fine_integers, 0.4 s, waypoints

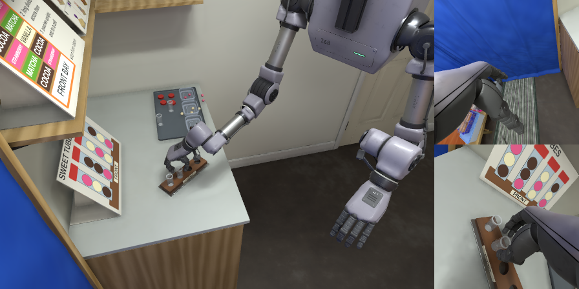R 550 -337 69, -6 -1 -100, 71 -71 -4, 38, tips 15 20 124, 23 73 125, 5 73 126, -11 40 66, -27 38 59. L 457 313 314, 0 0 -100, -100 0 0, 96, tips 15 12 123, 26 -105 124, 5 -106 125, -16 -106 122, -40 -102 103. Base. Camera 1023 394 1040, -50 -52 -70, -72 69 0
54978,-33650,6938,-28838,-11976,949,3814,1476,1997,12425,2283,7312,12550,500,7310,12552,-1129,3985,6559,-2714,3799,5888,45692,31272,31380,-22214,22214,-2,9600,1501,1197,12309,2592,-10542,12444,500,-10618,12530,-1612,-10633,12168,-3972,-10202,10319,0,0,0

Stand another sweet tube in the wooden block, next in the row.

53254,-37603,10928,-28892,-11997,825,3828,1467,2016,12425,2298,7318,12548,500,7388,12549,-1134,3977,6589,-2740,3791,5927,45694,31269,31382,-22214,22214,-1,9600,1500,1194,12310,2592,-10540,12445,500,-10616,12531,-1611,-10632,12169,-3972,-10201,10319,1,-12,3
